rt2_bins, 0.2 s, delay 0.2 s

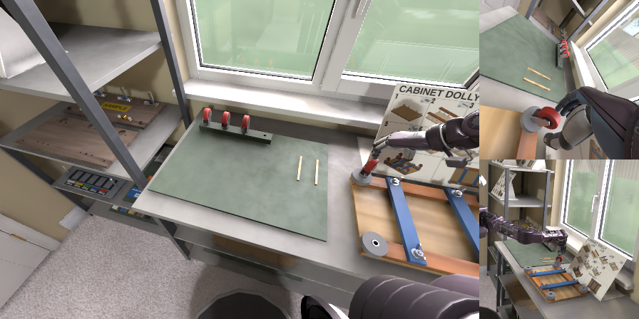R 369 -528 137, 3 -5 -100, 86 51 0, 40, tips 13 13 104, 18 66 105, 3 66 105, -10 66 102, -23 68 91. Base. Head -15 49. Camera 125 -24 562, 63 -17 -75, -26 -97 0

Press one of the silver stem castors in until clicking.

0 128 128 128 128 128 128 128 128 128 128 128 128 128 128 128 128 128 128 128 128 128 128 128 128 128 128 128
